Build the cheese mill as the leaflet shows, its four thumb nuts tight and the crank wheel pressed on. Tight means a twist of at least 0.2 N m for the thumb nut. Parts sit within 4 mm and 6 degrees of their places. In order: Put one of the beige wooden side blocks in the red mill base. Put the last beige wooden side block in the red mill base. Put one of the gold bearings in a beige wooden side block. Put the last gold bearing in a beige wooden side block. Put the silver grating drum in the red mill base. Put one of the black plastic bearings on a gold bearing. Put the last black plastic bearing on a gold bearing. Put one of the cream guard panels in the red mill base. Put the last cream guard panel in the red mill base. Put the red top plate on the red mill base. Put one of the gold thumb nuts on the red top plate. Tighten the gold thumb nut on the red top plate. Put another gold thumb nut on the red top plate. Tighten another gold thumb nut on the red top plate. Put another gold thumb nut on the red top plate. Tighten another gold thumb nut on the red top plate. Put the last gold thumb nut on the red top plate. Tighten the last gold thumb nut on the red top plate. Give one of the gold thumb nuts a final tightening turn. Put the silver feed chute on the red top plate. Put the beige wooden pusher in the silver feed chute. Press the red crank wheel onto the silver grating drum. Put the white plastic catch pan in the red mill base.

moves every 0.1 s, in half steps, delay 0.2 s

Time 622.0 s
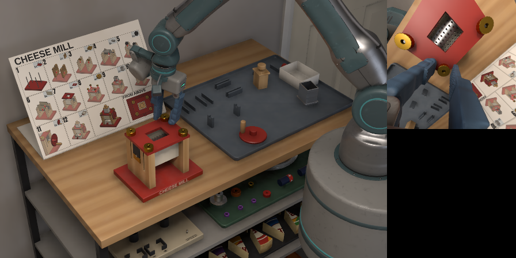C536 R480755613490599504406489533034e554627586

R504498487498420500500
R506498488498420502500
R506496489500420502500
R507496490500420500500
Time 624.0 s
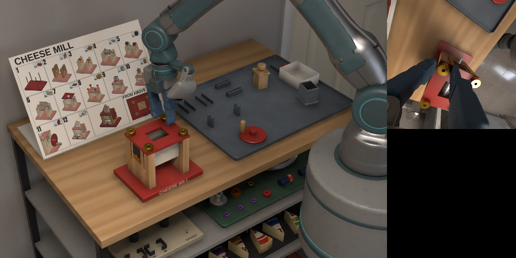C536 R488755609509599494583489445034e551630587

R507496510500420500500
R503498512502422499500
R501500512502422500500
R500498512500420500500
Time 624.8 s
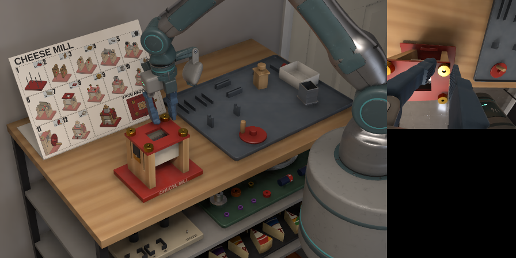C536 R488755613509599505583489554033e551630586

R500498500500468500500
hold
hold
hold
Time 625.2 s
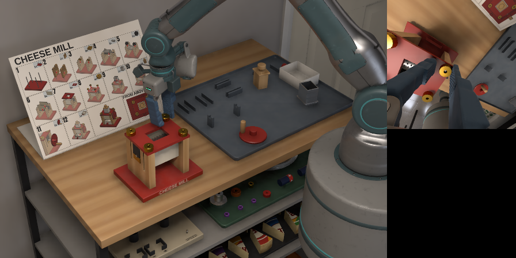C536 R487755614507599508559489580034e551629585

hold
R502498499500500500492
hold
hold
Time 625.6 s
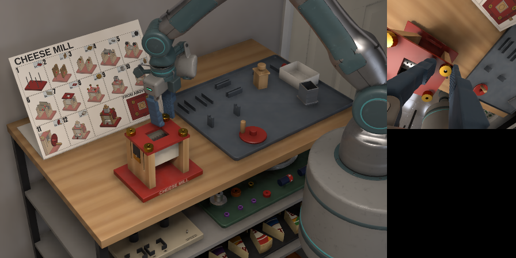C536 R487755614507599508559489580030e551629585

hold
R502496499500500500474
hold
hold
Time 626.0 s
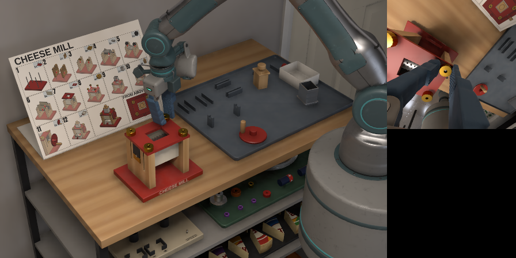C536 R487755614507599509559489580025e551629585

hold
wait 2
R506496498500526500500
R506496495500552500500
R507496493500564500500
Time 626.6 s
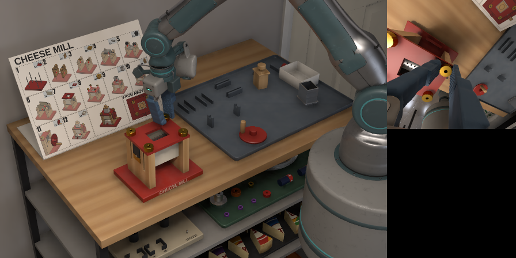C536 R487755614507599509560489579024e551629585

R507496492502562501500
R507496493500562500500
R506496492500564500500
R506496491500564500500
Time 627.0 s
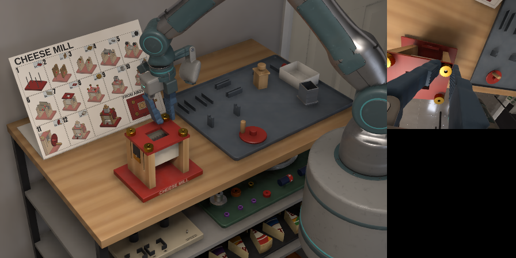C536 R488755613510599505588489545024e551630586

R504496491499562502500
R503496490500562502500
R502496490500564500500
R501496492500562500500
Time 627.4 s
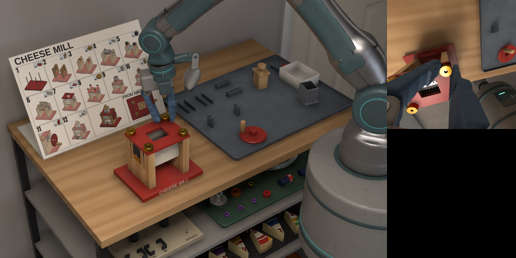C536 R488755611511599500599489501024e551630587

R500496492500562500500
R499496492500562500500
R499496492498564501500
R498496492498562501500
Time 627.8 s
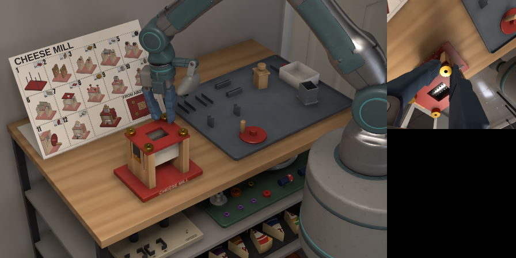C536 R488755610510599495590489457024e551630587

R497496492500562500500
R496496493500562500500
R497496495500564500500
R496496495500562500500
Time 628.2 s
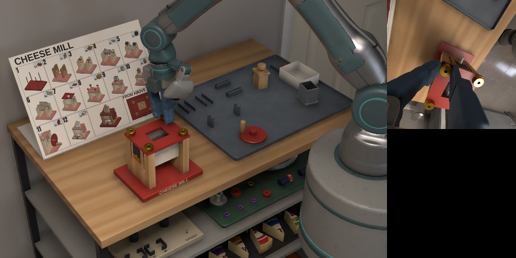C536 R487755609507599491562489422024e551630588

R495496496500562500500
R495496496499562502500
R495496497500564502500
R496496498500564500500
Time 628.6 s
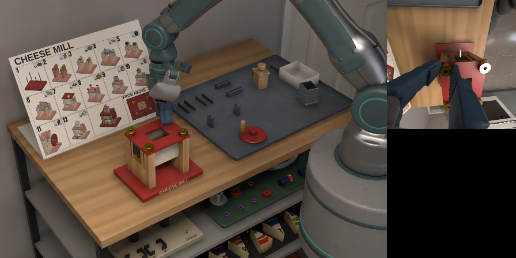C536 R485755608503599489521489403024e552630588

R496496500500562500500
R496494500500562500500
R496494501500562502500
R496494501500562500500
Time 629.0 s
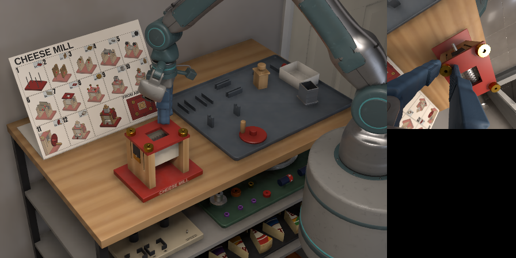C536 R484755608497599489476489404024e553629588

R496494502500564500500
R495496503500564500500
R497496505501562502500
R497496506501562501500
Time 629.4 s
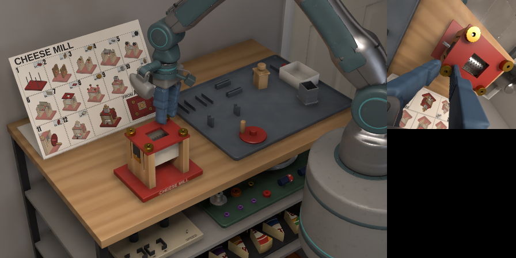C536 R482755609493599491435489425024e554628588

R499496504500560500500
R500496504500546500500
R501496503500532500500
R501496503500524500500
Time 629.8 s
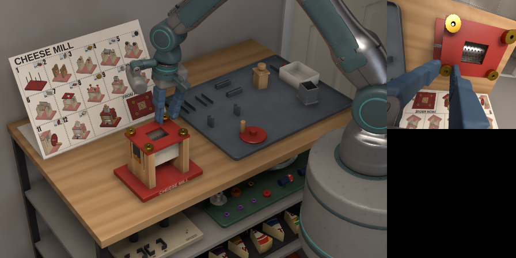C536 R481755610490599495410489459024e555627587

R501496503500522500500
R502498499500496500500
hold
hold
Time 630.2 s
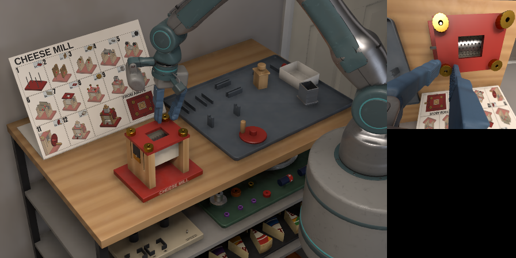C536 R481755610490599497404489474024e555627587

hold
hold
R502498501500498500514
R502498501500498500507
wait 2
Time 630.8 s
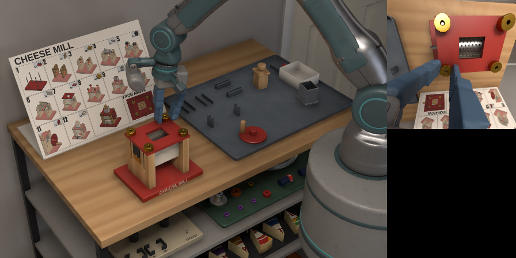C536 R481755610490599496406489468030e554627587

R504496499
R501494498
R499492496499496502500
R502494494499474502500
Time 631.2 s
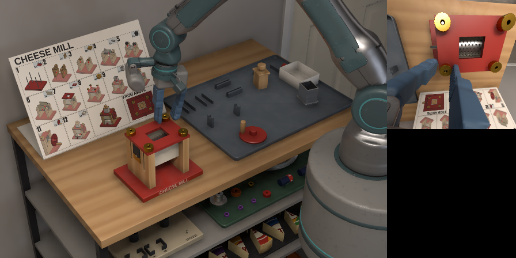C536 R481755610490599496406489468031e554627587

R506494494499454504500
R507496494499444504500
R508496493498442504500
R507496493498440503500
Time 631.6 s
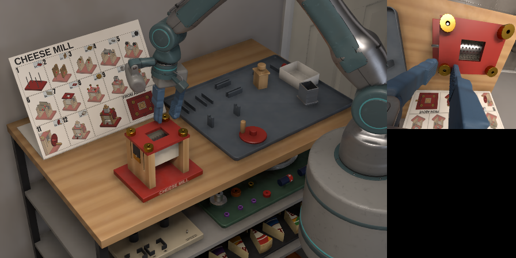C536 R481754609489599494416488448031e555627587

R508496493496440502500
R508496494496442501500
R511496494497442503500
R511496495497442502500
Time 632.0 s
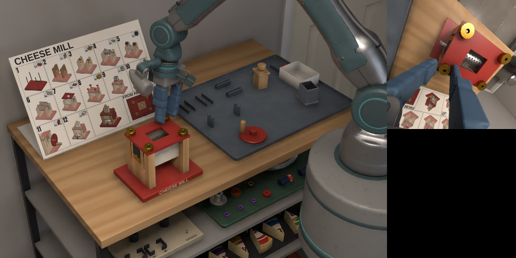C536 R482754608492599488445485418031e554628589

R511496499496442502500
R511498500496442500500
R512498499498442499500
R512498500498442500500
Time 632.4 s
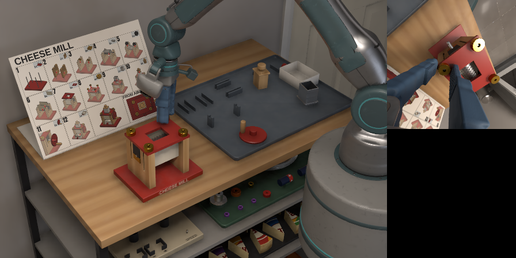C536 R484754607496598483484482403031e553629590

R510496499496442500500
R510496500496442500500
R510496501496442497500
R512496503497442497500
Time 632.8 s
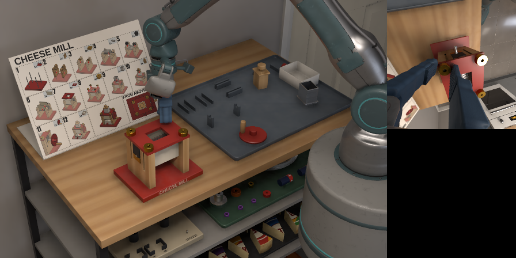C536 R485754607505598481525480405031e551631591

R509496503496442499500
R509496504498442499500
R509498505499442497500
R509498505498442496500
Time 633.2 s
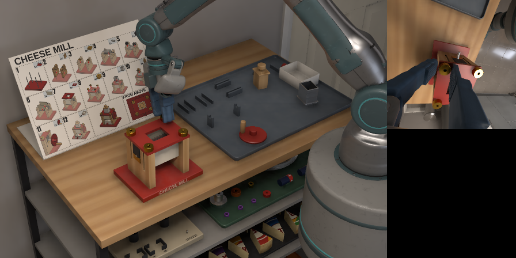C536 R487753608514597482562477425031e549633591

R506498506497442497500
R507496508499442498500
R507496507501442497500
R506496506500442496500
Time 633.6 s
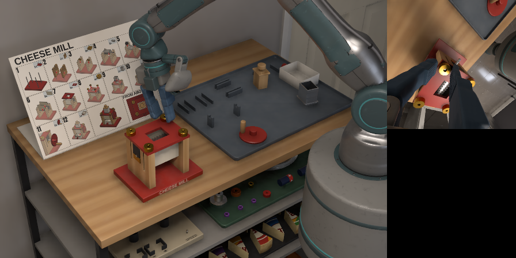C536 R488754609522597488587475457031e546635589

R502496506500442496500
R502496508501442496500
R503496507501442496500
R502496506500442498500
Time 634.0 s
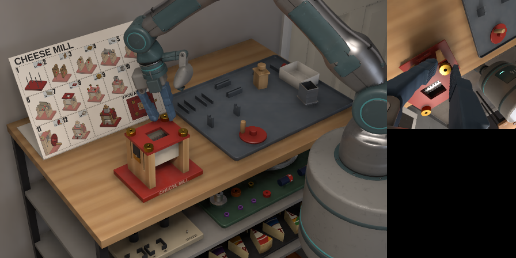C536 R488753611527596499596473497031e544636587

R502496506500444498500
R499496506502444498500
R499496506503442497500
R498496506503442497500
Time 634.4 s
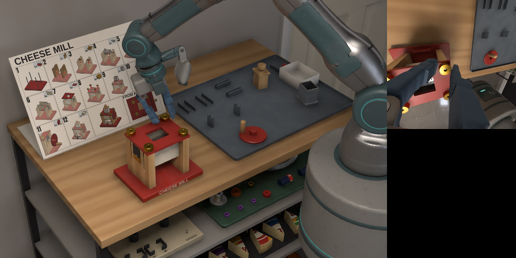C536 R488753613528596510589470536031e544635584

R499496506503442497500
R497496505503442499500
R498496503503442500496
R497496503504442498500
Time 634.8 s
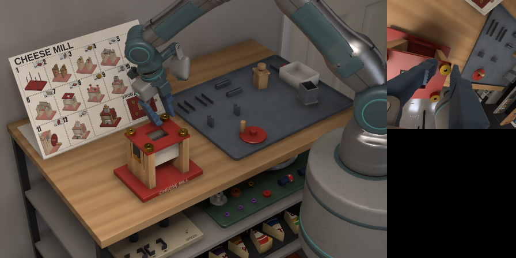C536 R487753614523595523565468569031e546633580

R498496501504448499500
R500496500502468499500
R503496501500488500500
hold
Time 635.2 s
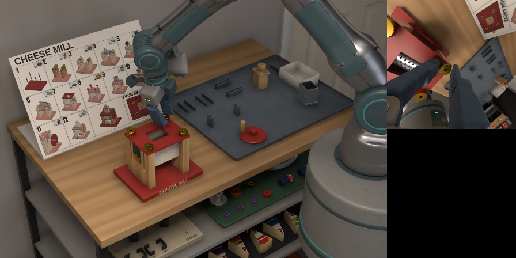C536 R486753614513594532534465587027e549630578

R503498501
hold
hold
hold
R502500499
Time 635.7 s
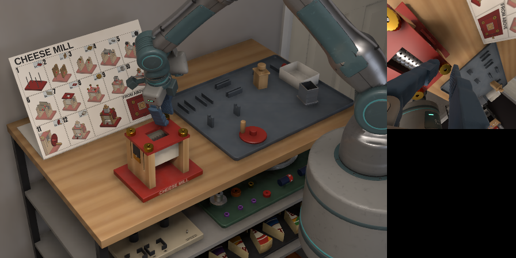C536 R486753615513594532532466588027e549630578

R502502499
R502502499
R504502500
hold
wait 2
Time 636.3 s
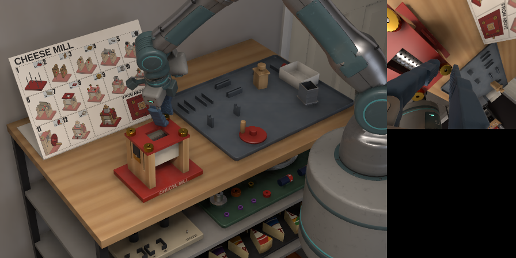C536 R486753615512594532532466588027e548630578

hold
R504502500502500499473
hold
hold
R504500500
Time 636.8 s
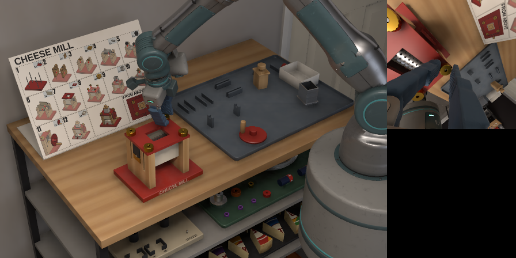C536 R486753615512594532532465588024e548630578

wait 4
R504504500
R504508500
R504514500
R504518500
hold
R504520500
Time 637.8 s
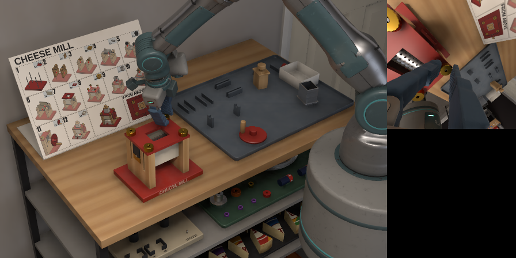C536 R486753614512594533532465588023e548631578

R504520500500506500500
R506520499500512500500
R506520499500518500500
R508520498499522498500
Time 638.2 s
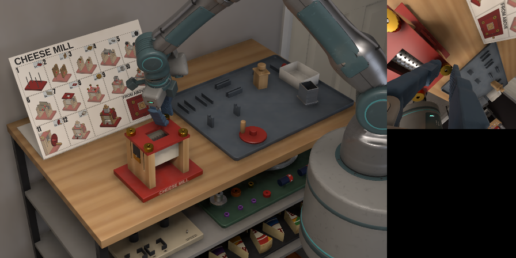C536 R486753614513594532535465587024e547631578

R508520498499522498500
R508520497500522500500
R508520497500522500500
R508520497500522500500
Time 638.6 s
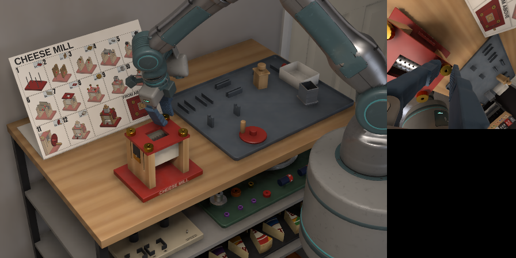C536 R486754614517594530547466581024e546632579

R509520498500522500500
R507518496502522499500
R506518497501522499500
R506520497501524499500
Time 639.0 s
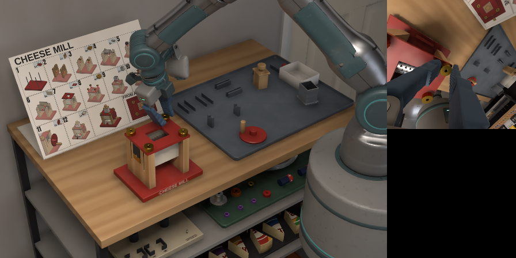C536 R487754614521594526558466574024e545633580

R507520498501520499500
R507520498501514498500
R507520498501510498500
R506518499501510498500
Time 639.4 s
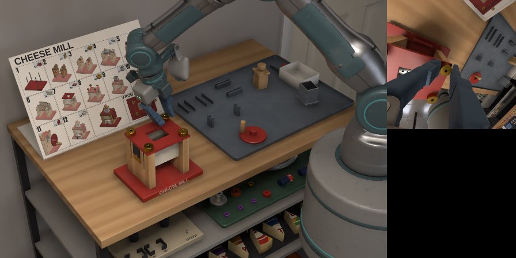C536 R487754614524594524567466566024e544635581

R506520499501510498500
R506520499501508498500
R506520499501508498500
R506520499501510498500
